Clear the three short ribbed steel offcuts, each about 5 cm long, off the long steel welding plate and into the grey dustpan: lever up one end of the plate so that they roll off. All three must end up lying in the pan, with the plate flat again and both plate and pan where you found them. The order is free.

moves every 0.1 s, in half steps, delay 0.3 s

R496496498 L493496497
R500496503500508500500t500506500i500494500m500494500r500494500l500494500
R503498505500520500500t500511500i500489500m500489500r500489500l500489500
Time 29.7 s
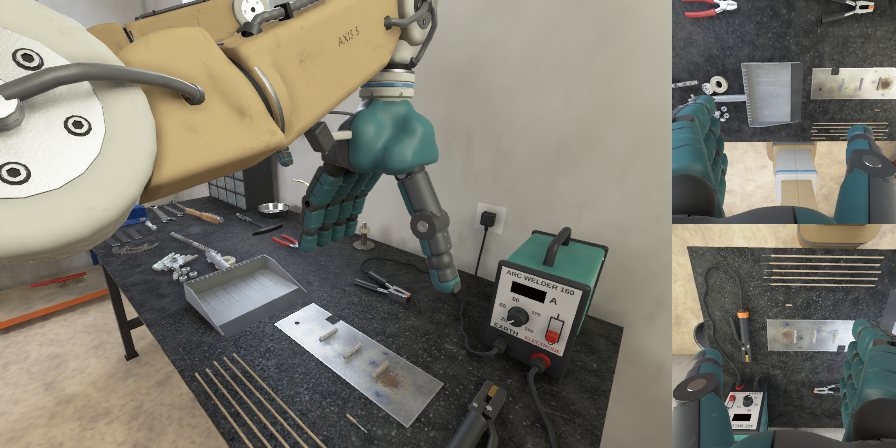C520 R513543345500600499429500571156t500404681i543593684m514593684r486593684l457593684e461504286 L456522434501600500571500430156t500597680i543407683m514407683r486407683l457407683e383476397

R507500510500530500500t500511500i500489500m500489500r500489500l500489500
R511504512500540500500t500510499i500489500m500489500r500489500l500489500
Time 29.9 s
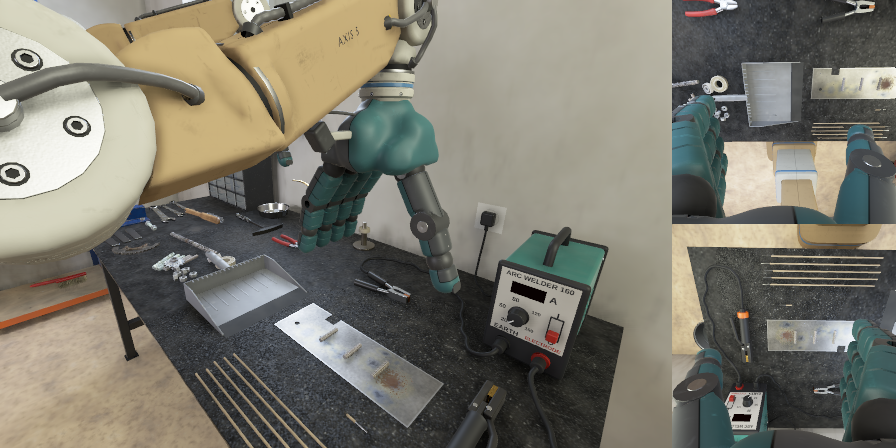C520 R513543345499600499431500572156t500405681i543591684m514591684r486591684l457591684e461503286 L456522434500600500571500430156t500597680i543407683m514407683r486407683l457407683e383476397

R514506517502550499500t500509499i500489500m500489500r500489500l500489500
R517508517502558499500t500509499i500490499m500490499r500490499l500490499
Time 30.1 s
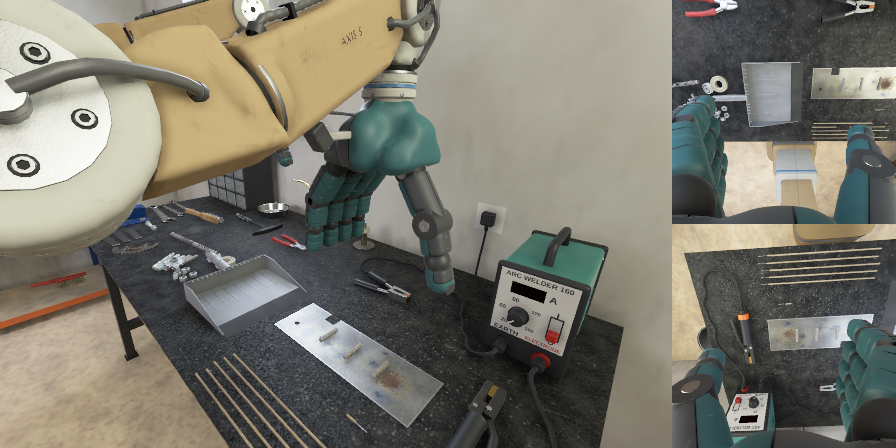C520 R514543346499600499439500580144t500413681i543583684m514583684r486583684l457583684e461503288 L456522434501600500571500430156t500597680i543407683m514407683r486407683l457407683e383476397

R519510516502562499500t500510499i500490499m500490499r500490499l500490499
R520514518502566499500t500510500i500489500m500489500r500489500l500489500
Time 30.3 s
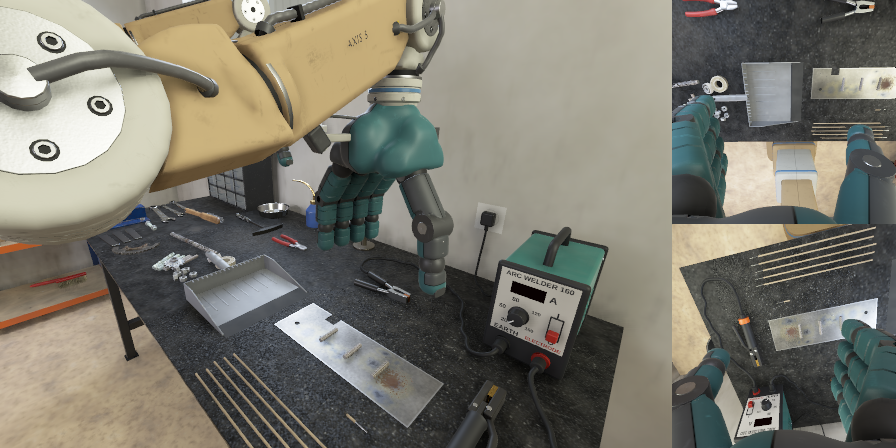C520 R516545348499600499456500590133t500418681i543576684m514576684r486576684l457576684e462501289 L456522434501600500571500429156t500597680i543407683m514407683r486407683l457407683e383476397

R519516520502568499500t500511500i500495500m500495500r500495500l500495500
R519518520502566499500t500510500i500495500m500495500r500495500l500495500
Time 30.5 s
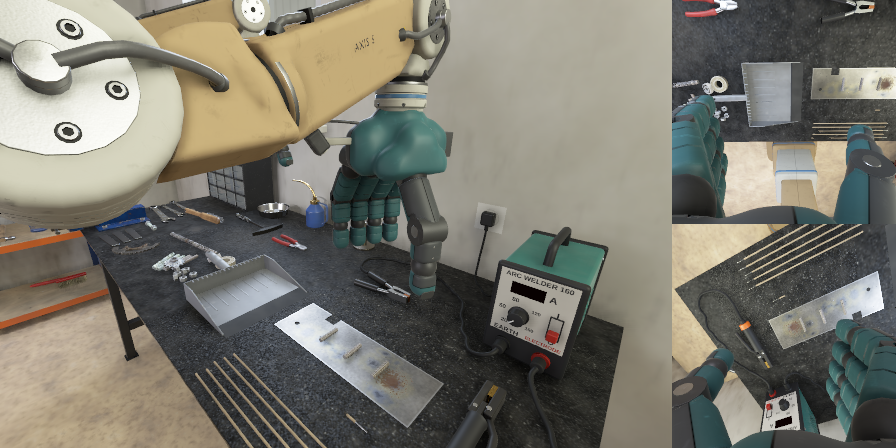C520 R519546350499600500478500598121t500424681i543570683m514570683r486570683l457570683e463500292 L456522434501600500571500429156t500597680i543407683m514407683r486407683l457407683e383476397

R519520520502564499500t500504500i500496500m500496500r500496500l500496500
R518520519500562497500t500504500
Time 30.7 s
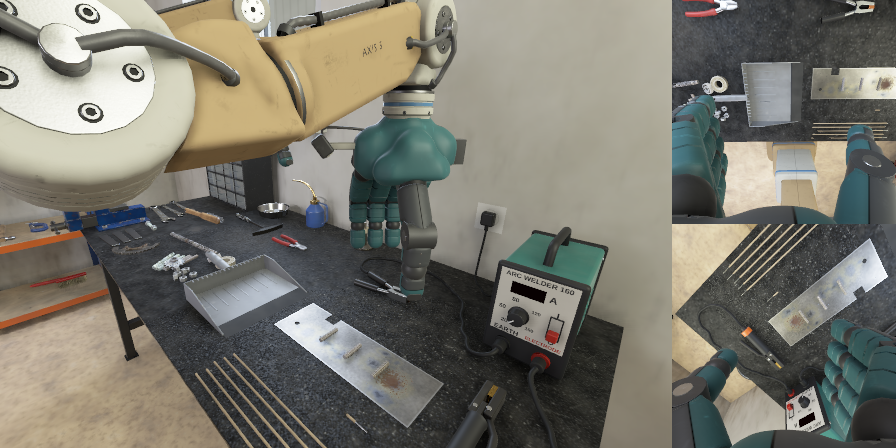C520 R522549352499600500504500600110t500429681i543565684m514565684r486565684l457565684e463498294 L456522434501600500571500430156t500597680i543407683m514407683r486407683l457407683e383476397

R516518516500558497500t500502500i500499500m500499500r500499500l500499500
R513514515502552499500t500508500i500497500m500497500r500497500l500497500
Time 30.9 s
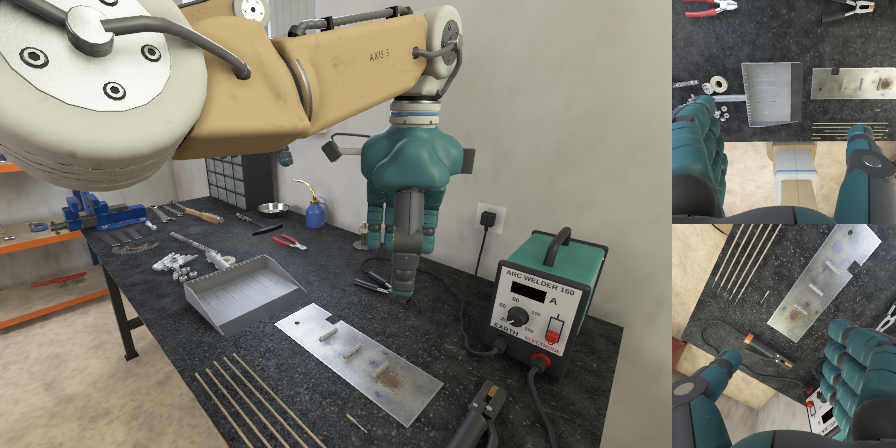C520 R524551354499600500529500596104t500433681i543563683m514563683r486563683l457563683e464495297 L456522434501600500571500430156t500597680i543407683m514407683r486407683l457407683e383476397

R510512510502542499500t500501500i500499500m500499500r500499500l500499500
R506508508502532499500t500505500i500497500m500497500r500497500l500497500
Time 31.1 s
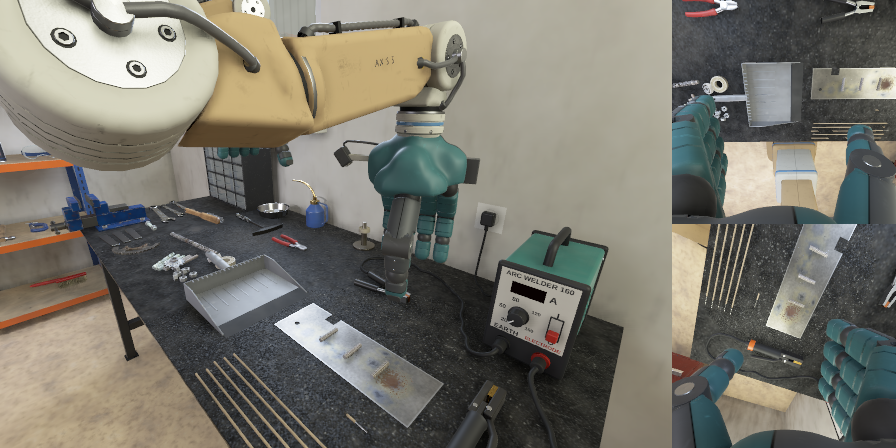C520 R527554357500600500550501587102t500434681i543561684m514561684r486561684l457561684e464492300 L456522434501600500571500430156t500597680i543407683m514407683r486407683l457407683e383476397

R501502504500520497500t500499500i500501500m500501500r500501500l500501500
R497496500500508497500i500501500m500501500r500501500l500501500
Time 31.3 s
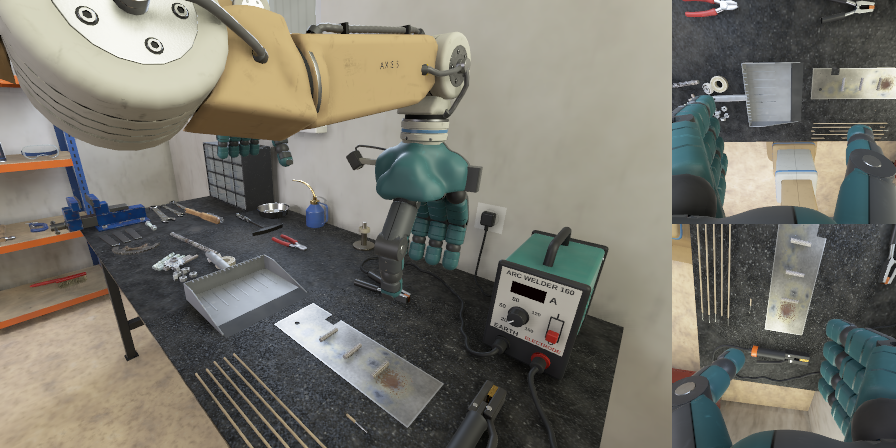C520 R529556358499600500564501577097t500437681i543560684m514560684r486560684l457560684e465490303 L456522434501600500571500430156t500597680i543407683m514407683r486407683l457407683e383476397

R493496497i500501500m500501500r500501500l500501500
R493496497502500499500
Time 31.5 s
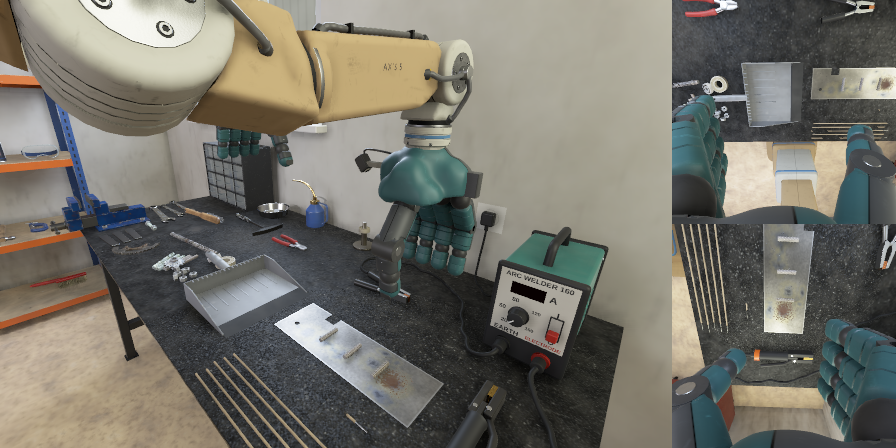C520 R530557359500600500571500571097t500438681i543560684m514560684r486560684l457560684e465488304 L456522434501600500571500430156t500597680i543407683m514407683r486407683l457407683e383476397

hold
R493494497
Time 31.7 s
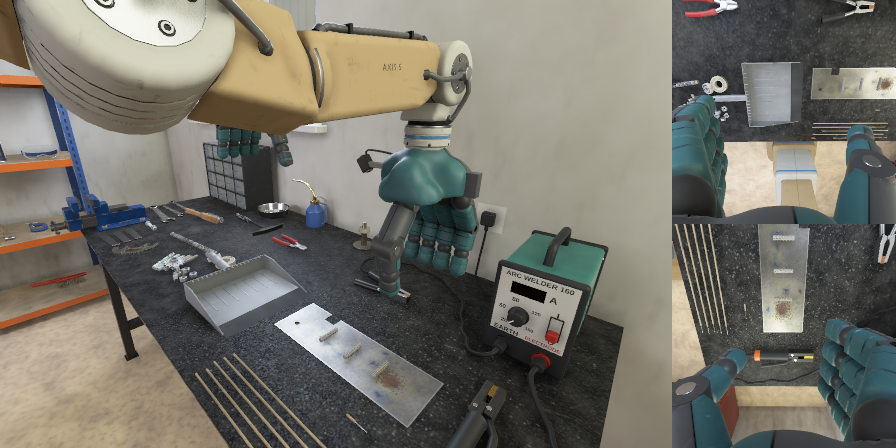C520 R530557359500600500571500571098t500437681i543560684m514560684r486560684l457560684e465488304 L456522434501600500571500430156t500597680i543407683m514407683r486407683l457407683e383476397

hold
L493498497
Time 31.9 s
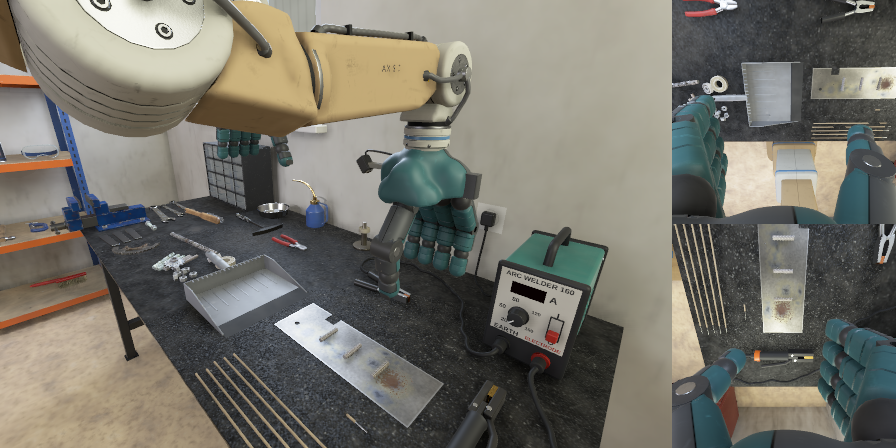C520 R530557359500600500571500570098t500437681i543560684m514560684r486560684l457560684e465489304 L456522434501600500571500430156t500597680i543407683m514407683r486407683l457407683e383476397

R493502497e506484518 L493504497e508486504
R493514497e506496518 L493516497e508498504
R493526497e504510517 L493528497e508510504
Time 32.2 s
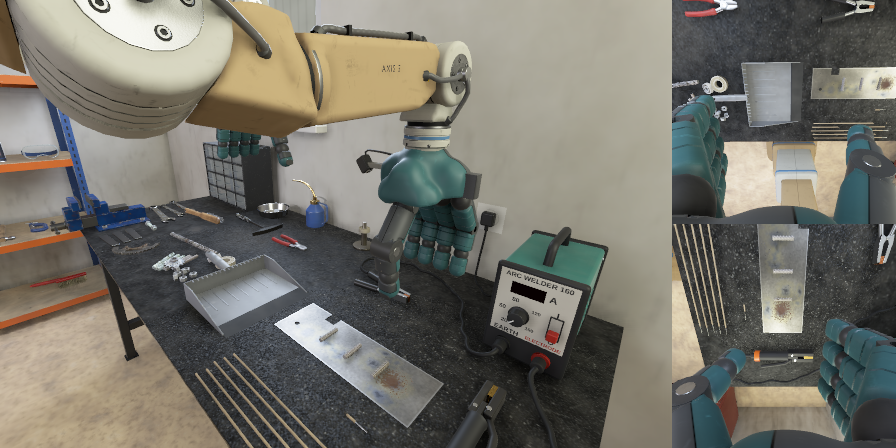C520 R530557359500600500571500570098t500437681i543560684m514560684r486560684l457560684e465489304 L456522434501600500571500430156t500597680i543407683m514407683r486407683l457407683e383476397

R494534499e504518517 L494538499e508518504
R494544499e504522519 L494546499e507524503
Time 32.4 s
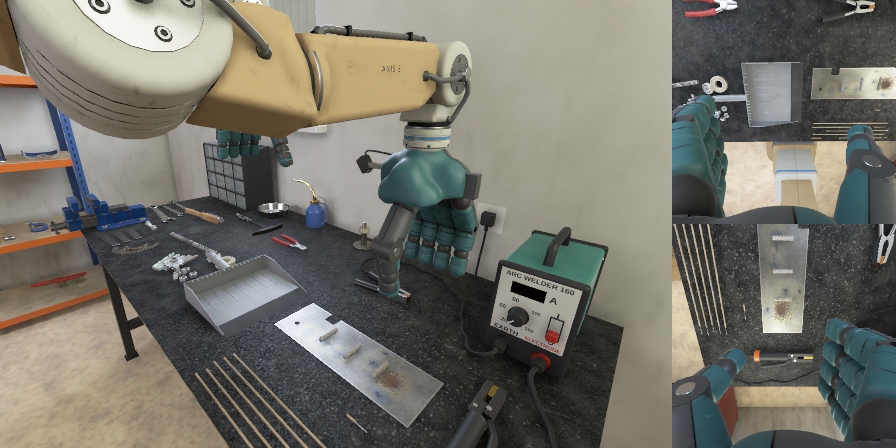C520 R530559359500600500571500570098t500437681i543560684m514560684r486560684l457560684e465491304 L456524434501600500571500430156t500597680i543407683m514407683r486407683l457407683e383478397

R493546497e504522519 L493548497e507526503
R493540497e504520517 L493542497e507522503
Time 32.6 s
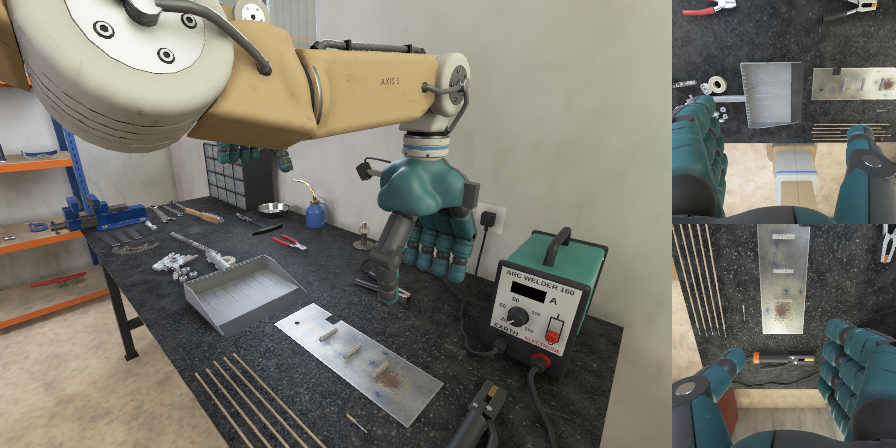C520 R530562359500600500571500571098t500437681i543560684m514560684r486560684l457560684e465495304 L456527434501600500571500429156t500597680i543407683m514407683r486407683l457407683e383482397

R493534497e504520517 L493536497e508520504
R493534497e504520517 L493534497e508520504
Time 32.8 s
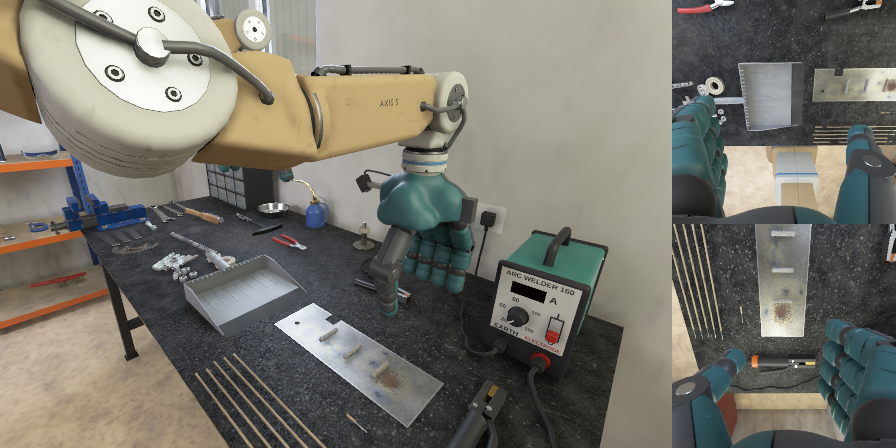C520 R530568359500600500571500571098t500437681i543560684m514560684r486560684l457560684e465500304 L456533434500600500571500430156t500597680i543407683m514407683r486407683l457407683e383487397

R493536497e504522517 L493538497e508520504
R493536497e504522517 L494538499e508520504
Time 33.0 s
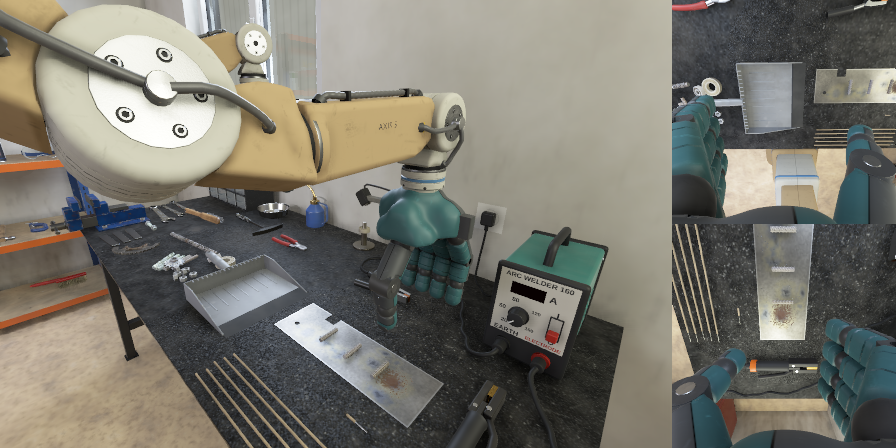C520 R530573359500600500571500571098t500437681i543560684m514560684r486560684l457560684e465504304 L456538434501600500571500429156t500597680i543407683m514407683r486407683l457407683e383492397

R493536497e504522517 L496538498e508522504
R493536497e506522515 L496536498e508522504
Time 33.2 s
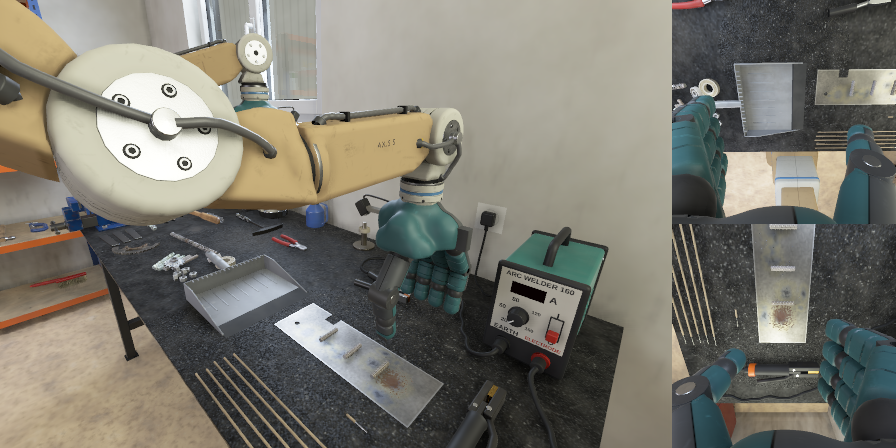C520 R530577359500600500571500571098t500437681i543560684m514560684r486560684l457560684e465509304 L456542434501600500571500429156t500597680i543407683m514407683r486407683l457407683e383497397

R495536496e506522515 L493538497e508524504
R495534496e506522515 L493536497e508524504
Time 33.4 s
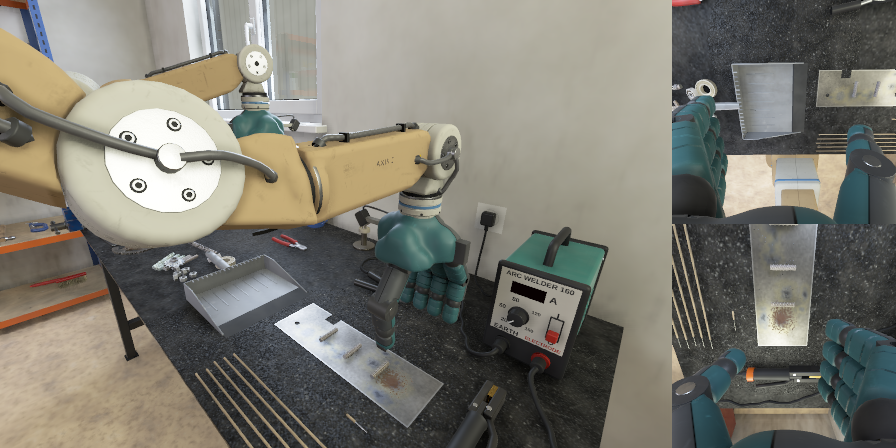C520 R530582359500600500571500571098t500437681i543560684m514560684r486560684l457560684e465513304 L456547434501600500571500429156t500597680i543407683m514407683r486407683l457407683e383501397

R493536497e506524515 L493538497e508524504
R493536497e506524515 L494536499e508522504
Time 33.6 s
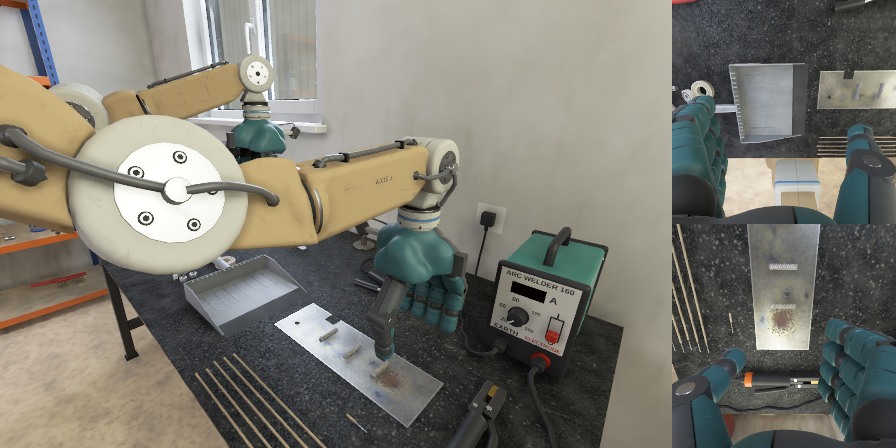C520 R529587359500600500571500571098t500437681i543560684m514560684r486560684l457560684e465518304 L456551434501600500571500429156t500597680i543407683m514407683r486407683l457407683e383506397

R493534497e505524514 L494536499e508522504
R494526499e505522514 L496530498e508520504
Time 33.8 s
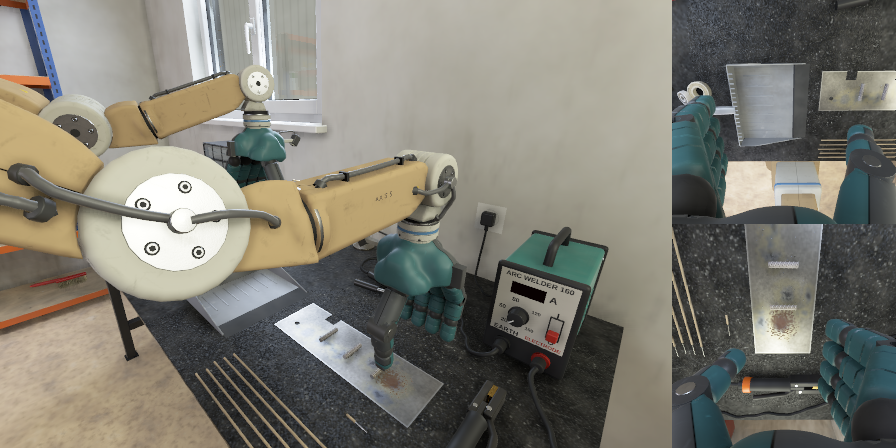C520 R530591359500600500571500571098t500437681i543560684m514560684r486560684l457560684e465523304 L456556434501600500571500429156t500597680i543407683m514407683r486407683l457407683e383511397

R496518498e506520513 L496520498e509516506
hold
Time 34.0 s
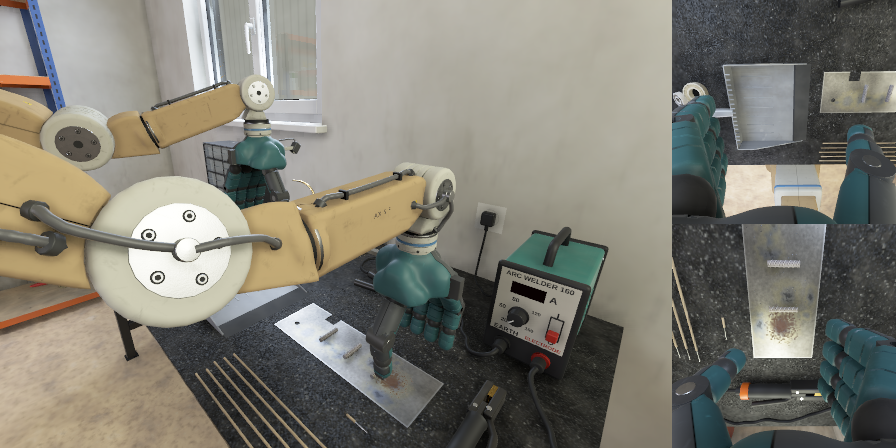C520 R529596359500600500571500571098t500437681i543560684m514560684r486560684l457560684e465528304 L456560434500600500571500430156t500597680i543407683m514407683r486407683l457407683e383515397

hold
hold
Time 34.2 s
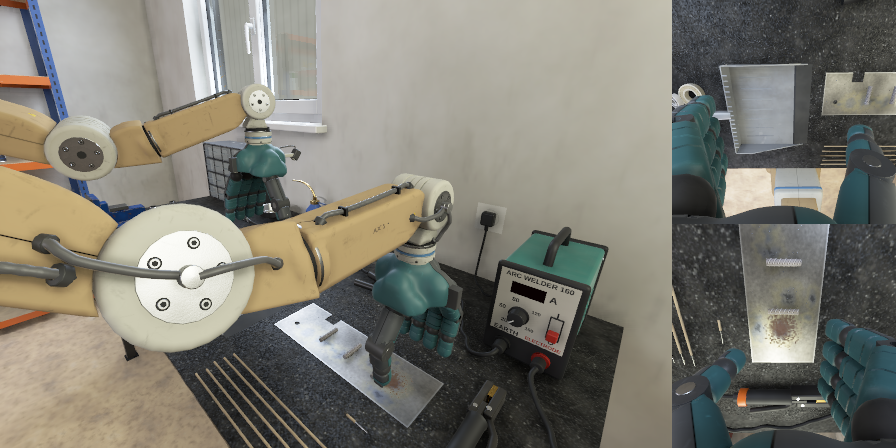C520 R529599359500600500571500571098t500437681i543560684m514560684r486560684l457560684e466532304 L456564434501600500571500430156t500597680i543407683m514407683r486407683l457407683e383519397

hold
hold
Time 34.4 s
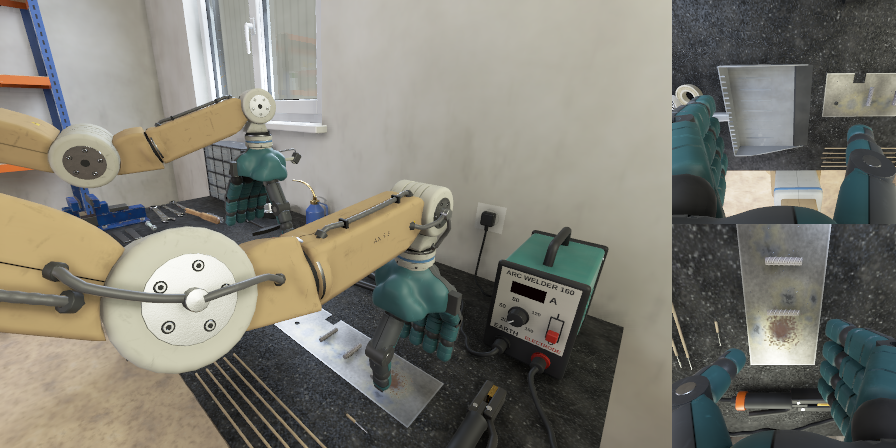C520 R530600359500600500571500571098t500437681i543560684m514560684r486560684l457560684e466533303 L456564434501600500571500430156t500597680i543407683m514407683r486407683l457407683e383519398

R494518499
R493540497
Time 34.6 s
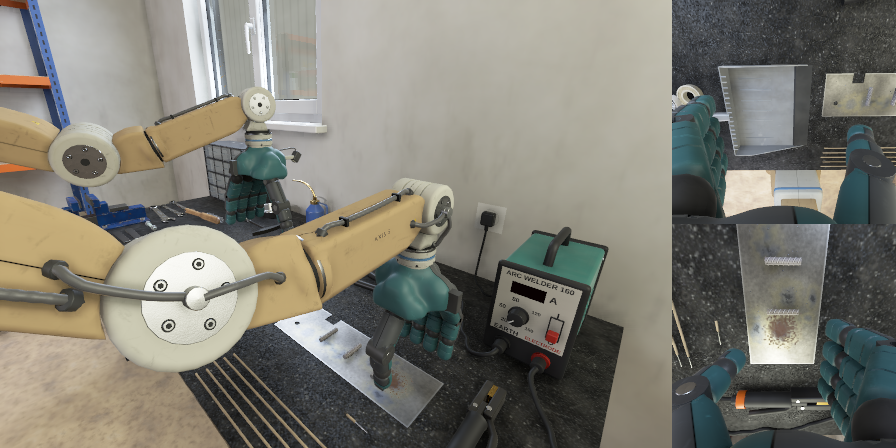C520 R530599359500600500571499570098t500437681i543560684m514560684r486560684l457560684e466532303 L456564434501600500571500430156t500597680i543407683m514407683r486407683l457407683e383519398

R494550495
R495544496 L493498497
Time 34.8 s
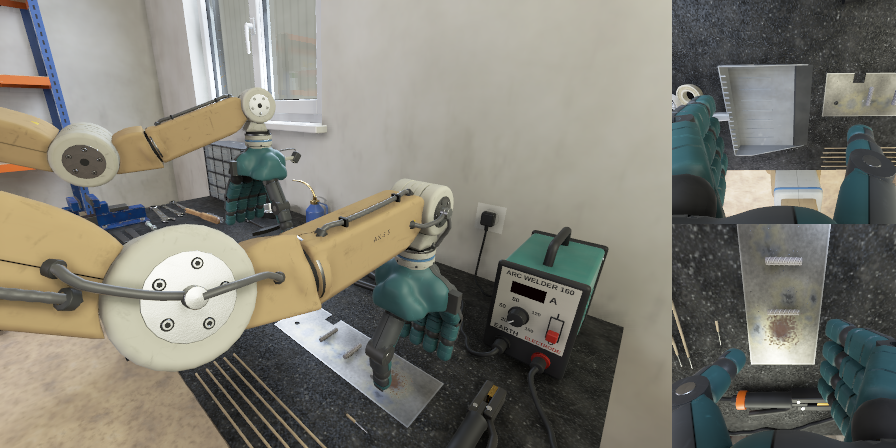C520 R530601359500600500571499571098t500437681i543560684m514560684r486560684l457560684e466532304 L456564434501600500571500429156t500597680i543407683m514407683r486407683l457407683e383519397

R493536497
R490524497
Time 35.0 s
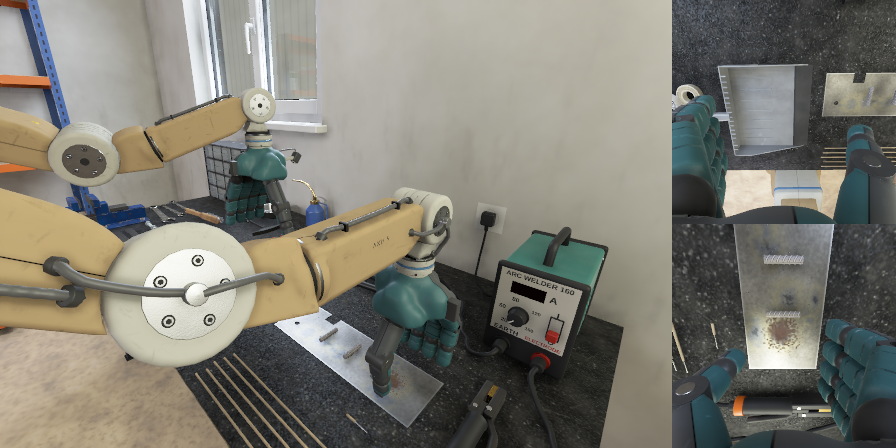C520 R530606359500600500571500571098t500437681i543560684m514560684r486560684l457560684e465532305 L456564434501600500571500429156t500597680i543407683m514407683r486407683l457407683e383519397

R492510496
hold
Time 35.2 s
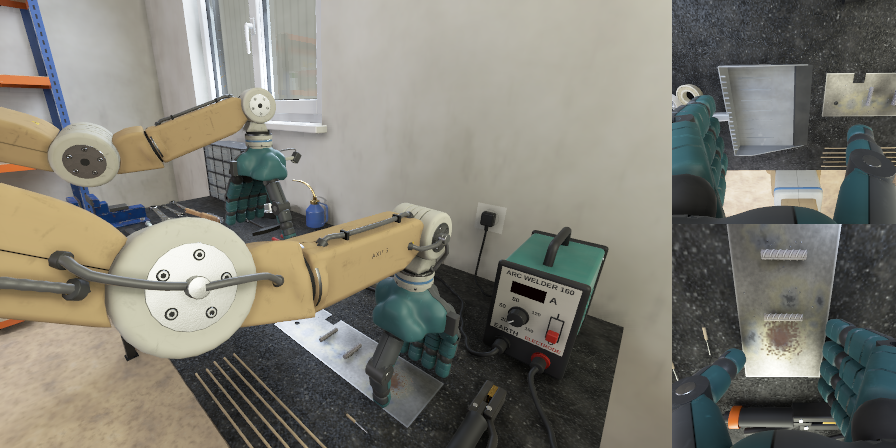C520 R530611359500600500571500571098t500437681i543560684m514560684r486560684l457560684e465531307 L456564434501600500571500429156t500597680i543407683m514407683r486407683l457407683e383520397

Rt500501500
hold
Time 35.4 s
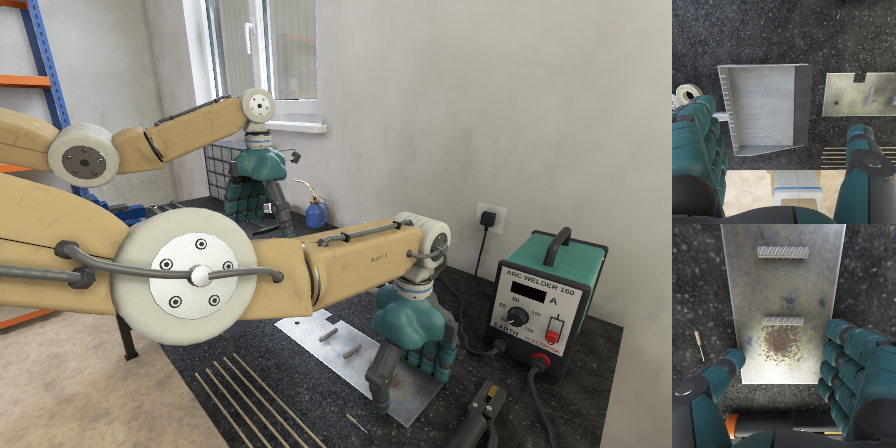C520 R530612359500600500571500571099t500436680i543560684m514560684r486560684l457560684e465529308 L456564434501600500571500430156t500597680i543407683m514407683r486407683l457407683e383519397

Rt500503500i500497500m500497500r500497500l500497500
R491506494t500509500i500492500m500492500r500492500l500492500
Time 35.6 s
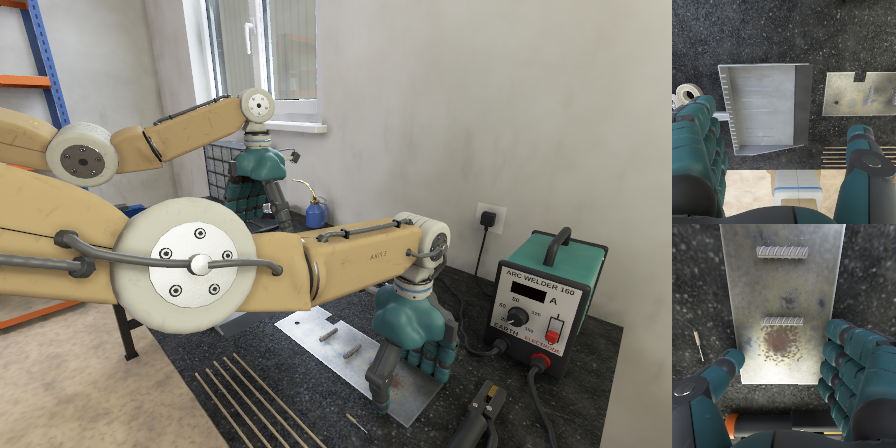C520 R530612359500600500571500571099t500435680i543560684m514560684r486560684l457560684e465529309 L456564434501600500571500429156t500597680i543407683m514407683r486407683l457407683e383519397

R491504494500500500500t500513500i500488500m500488500r500488500l500488500
Ri500488500m500488500r500488500l500488500
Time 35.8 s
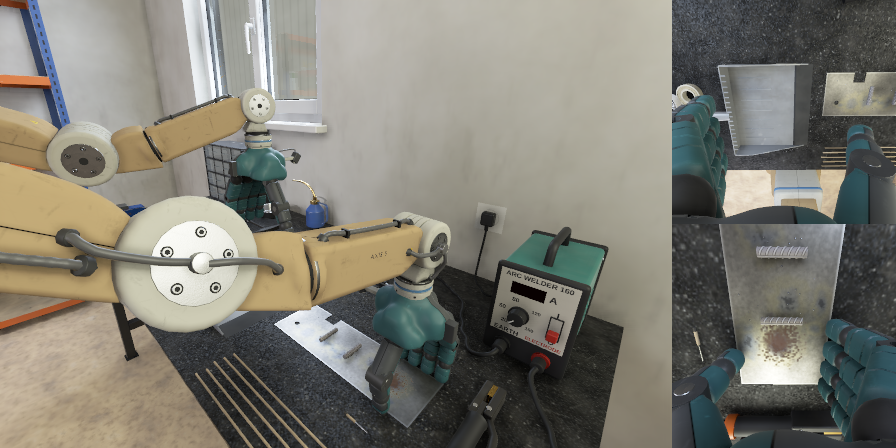C520 R530613359500600500571500571099t500435680i543560683m514560683r486560683l457560683e465529308 L456564434501600500571500429156t500597680i543407683m514407683r486407683l457407683e383519397

Rt500513500i500488500m500488500r500488500l500488500
Rt500501500i500488500m500488500r500488500l500488500
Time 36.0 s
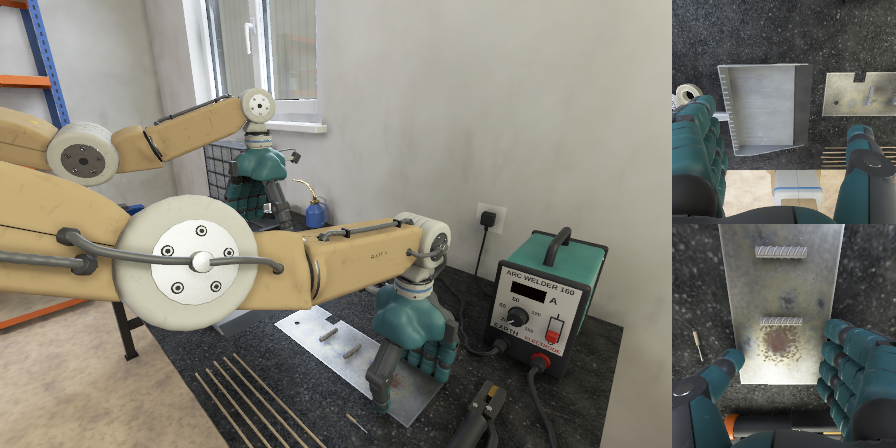C520 R530612359500600500571500571091t500439680i543555683m514555683r486555683l457555683e466528309 L456564434501600500571500429156t500597680i543407683m514407683r486407683l457407683e383519397

Rt500508500i500499500m500499500r500499500l500499500
Rt500517499i500496499m500496499r500496499l500496499
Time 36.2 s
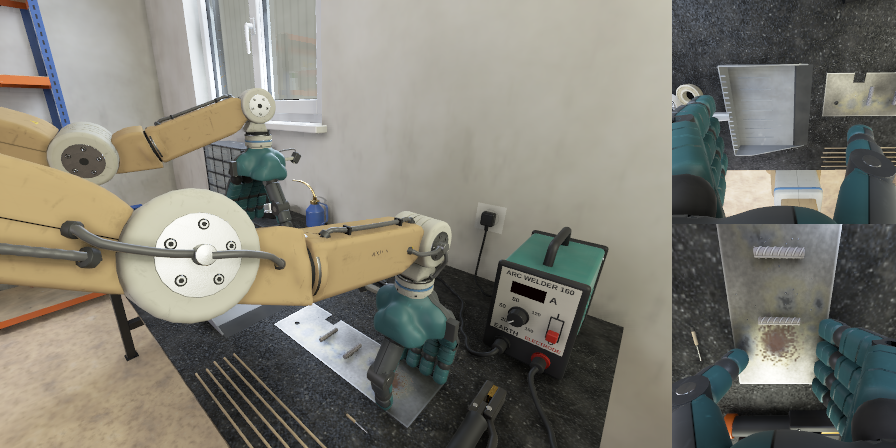C520 R531612360500600500571500571083t500441680i543550684m514550684r486550684l457550684e466528309 L456564434501600500571500429156t500597680i543407683m514407683r486407683l457407683e383519397

Rt500525498i500494499m500494499r500494499l500494499
hold
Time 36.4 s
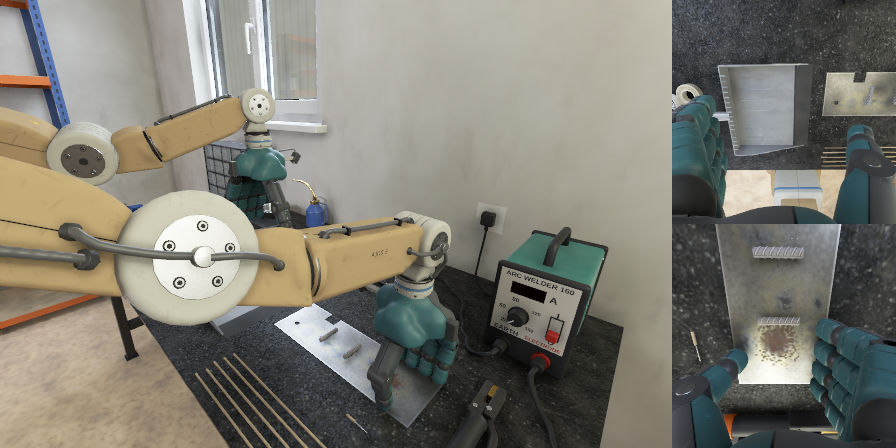C520 R531612360501600500571499571083t500439680i543548684m514548684r486548684l457548684e466528309 L456564434501600500571500429156t500597680i543407683m514407683r486407683l457407683e383519397

hold
R490498493500500500500
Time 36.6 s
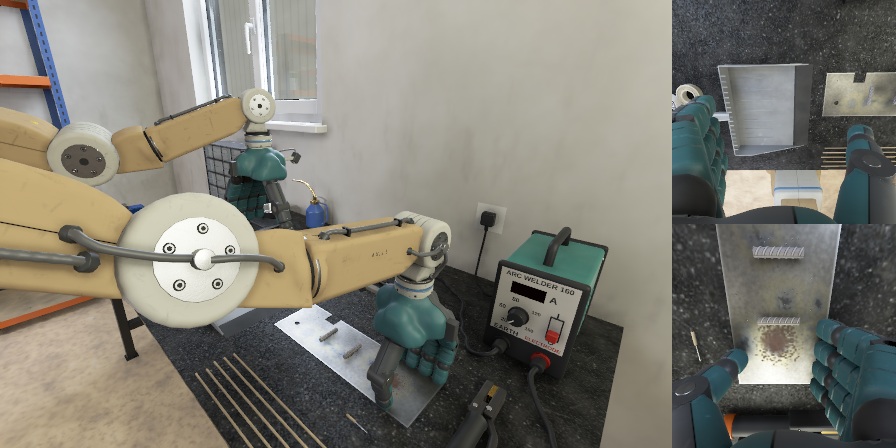C520 R530612359500600500571500571083t500441680i543550683m514550683r486550683l457550683e465528309 L456564434501600500571500429156t500597680i543407683m514407683r486407683l457407683e383519397

R492492496
R492484499499500498500
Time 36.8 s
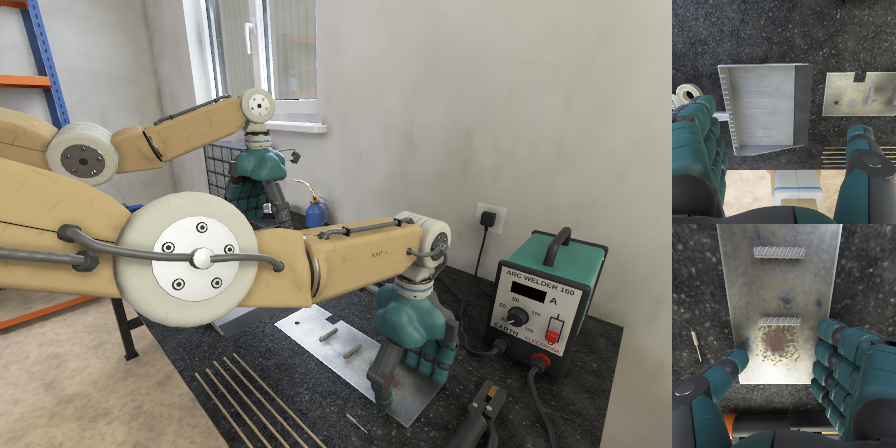C520 R530612359500600500571500571083t500441680i543550683m514550683r486550683l457550683e466528309 L456564434501600500571500429156t500597680i543407683m514407683r486407683l457407683e383519397

R492472499495500493500
R488450501490500490500
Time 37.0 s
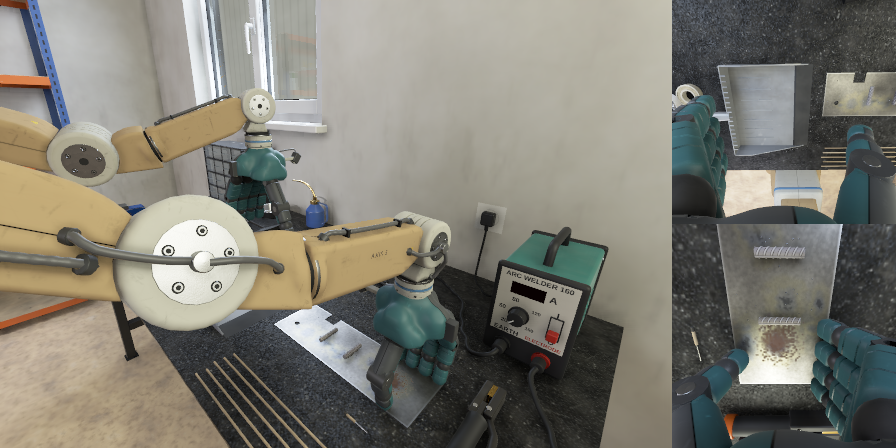C520 R531612360500600500571500571083t500441680i543550683m514550683r486550683l457550683e465528309 L456564434500600500571500429156t500597680i543407683m514407683r486407683l457407683e383519397

R486432505487500485500
R483424510483500483500
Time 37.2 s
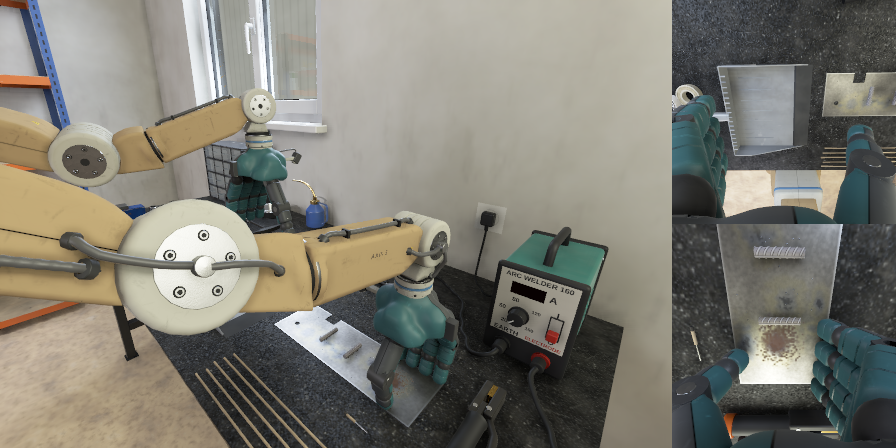C520 R531611360502600499571499571083t500441680i543550684m514550684r486550684l457550684e464531308 L457564434500600500571500429156t500597680i543407683m514407683r486407683l457407683e383519397

R481424511480500482500
R482430516483500483500
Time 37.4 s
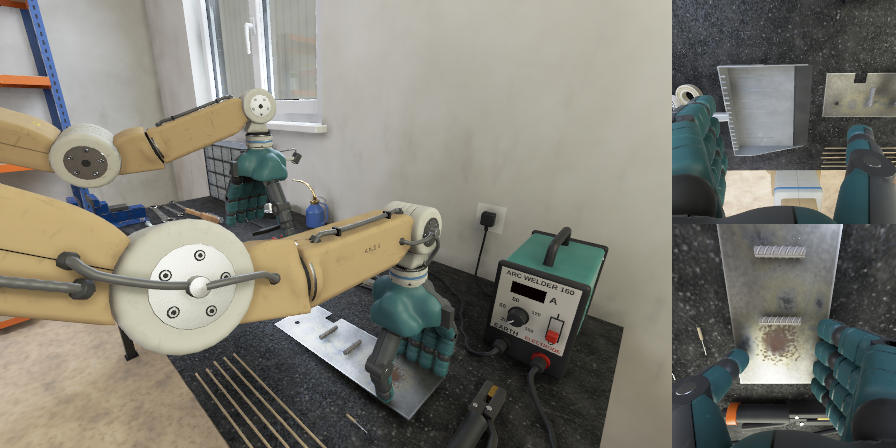C520 R530603360510599492570499571083t500441680i543550684m514550684r486550684l457550684e463534307 L456564434501600500571500430156t500597680i543407683m514407683r486407683l457407683e383520397

R482442513486500488500
R487456509491500491500
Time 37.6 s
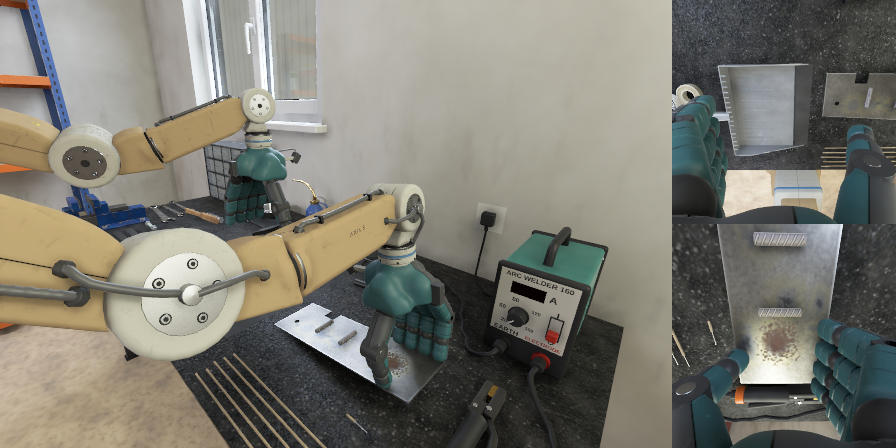C520 R529598361515598487570499571083t500441680i543550684m514550684r486550684l457550684e460535310 L456564434500600500571500430156t500597680i543407683m514407683r486407683l457407683e383520397

R491468504493500493500
R494482502
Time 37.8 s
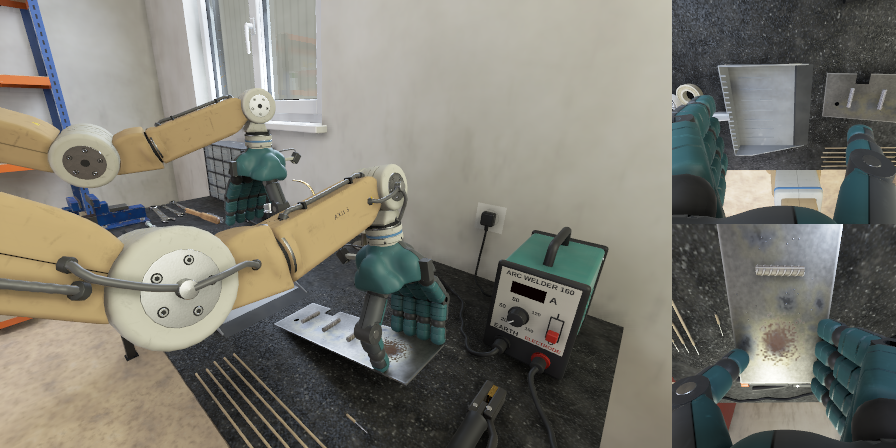C520 R527592363520596482570499571083t500441680i543550684m514550684r486550684l457550684e458535312 L456564434500600500571500429156t500597680i543407683m514407683r486407683l457407683e383520397

hold
R496492498
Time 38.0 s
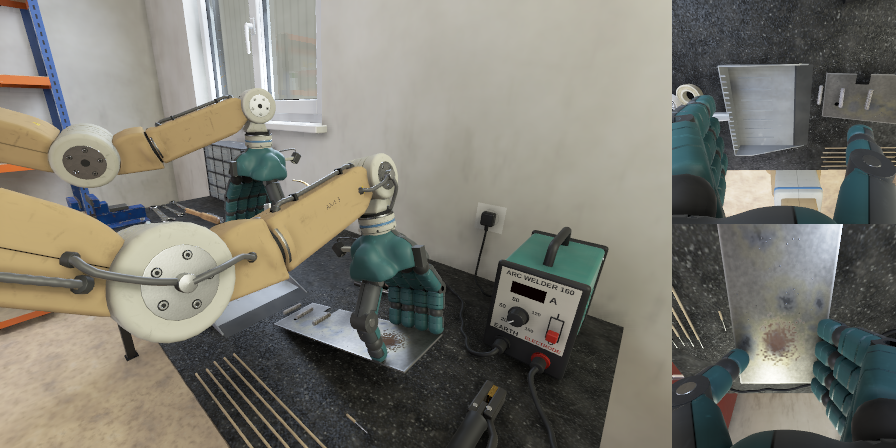C520 R526589364523595479570499571083t500441680i543550684m514550684r486550684l457550684e457535314 L456564434500600500571500429156t500597680i543407683m514407683r486407683l457407683e383519397

hold
hold
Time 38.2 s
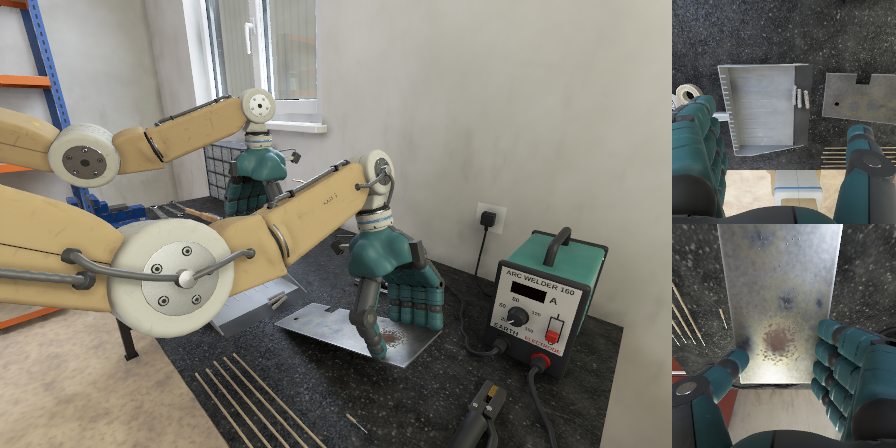C520 R526589364523595479570499571083t500441680i543550684m514550684r486550684l457550684e457534314 L456564434501600500571500430156t500597680i543407683m514407683r486407683l457407683e383519397

R497500495502500503500
R501516492506500505500
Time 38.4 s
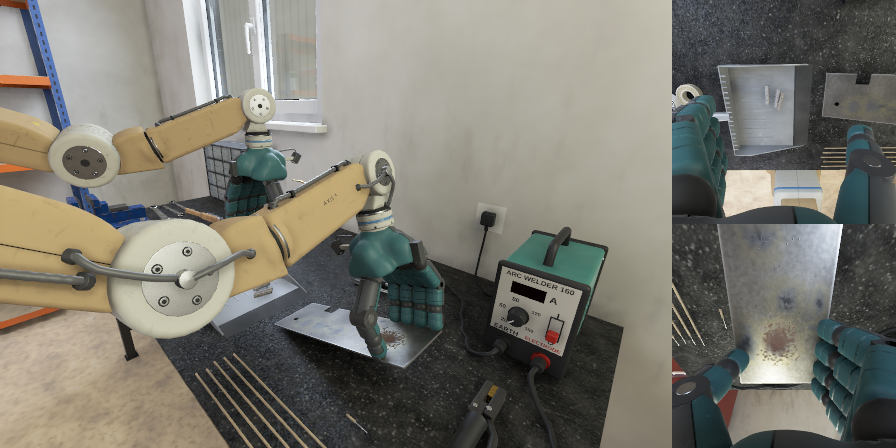C520 R527589364523595479570499571083t500441680i543550684m514550684r486550684l457550684e457534314 L456564434500600500571500429156t500597680i543407683m514407683r486407683l457407683e383520397

R505534487511500512500
R508546484516500516500
